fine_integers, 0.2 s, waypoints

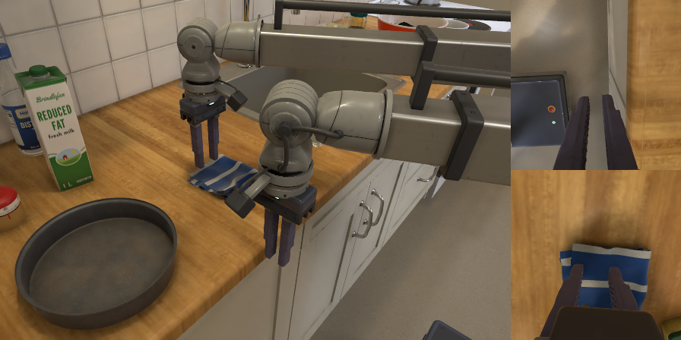R 765 307 955, 0 0 -100, 0 -100 0, 28. L 502 410 955, 0 0 -100, 100 4 0, 14. Camera 282 734 1398, 51 -62 -59, -76 -65 3
76534,30681,95497,31414,-43,-28,2803,50173,41003,95500,21705,22647,-10,1350

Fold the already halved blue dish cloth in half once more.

76552,30679,95158,31413,-43,-39,2803,50190,41001,95165,21706,22649,3,1350
